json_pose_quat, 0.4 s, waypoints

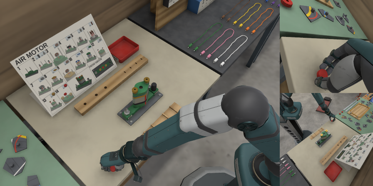R 610 -60 31, 2 0 -100, 99 -14 2, 16, tips 16 30 124, 21 61 125, 4 60 126. Base. Camera 514 238 964, -2 -58 -82, -100 3 0
{"arm": {"position": [0.610, -0.060, 0.031], "rotation": [0.008, 0.754, 0.657, 0.007], "gripper": 0.016, "thumb": [0.016, 0.030, 0.124], "index": [0.021, 0.061, 0.125], "middle": [0.004, 0.060, 0.126]}, "base": [0.000, 0.000, 0.000]}

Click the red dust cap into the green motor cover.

{"arm": {"position": [0.601, -0.081, 0.049], "rotation": [0.008, 0.767, 0.642, 0.007], "gripper": 0.002, "thumb": [0.016, 0.038, 0.122], "index": [0.021, 0.056, 0.124], "middle": [0.004, 0.054, 0.124]}}
